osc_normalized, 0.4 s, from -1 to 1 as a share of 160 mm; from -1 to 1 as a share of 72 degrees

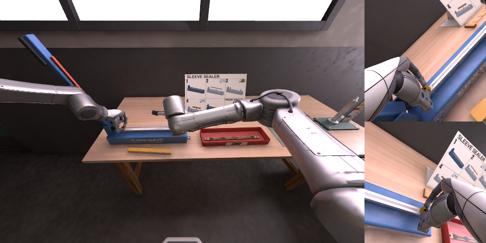R 633 22 91, 0 0 -100, 97 -23 0, 4, tips 17 37 122, 19 65 123, 7 49 68, -11 46 60. L 626 326 91, 0 -1 -100, -97 23 0, 4, tips 17 -37 122, 18 -66 124, 7 -49 67, -11 -46 60. Base. Head 0 40. Camera 142 2 550, 76 0 -65, 0 -100 0

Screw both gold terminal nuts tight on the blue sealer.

[-0.001, 0.000, -0.004, -0.002, -0.001, 0.093, 0.89, 0.000, -0.100, 0.038, -0.016, 0.085, 0.041, 0.000, 0.000, 0.000, 0.000, 0.000, 0.000, -0.004, 0.003, -0.005, 0.006, 0.008, 0.091, 0.90, -0.003, 0.098, 0.032, -0.016, -0.105, 0.046, 0.000, 0.000, 0.000, 0.000, 0.000, 0.000, 0.000, 0.000, 0.000, 0.000, 0.000]
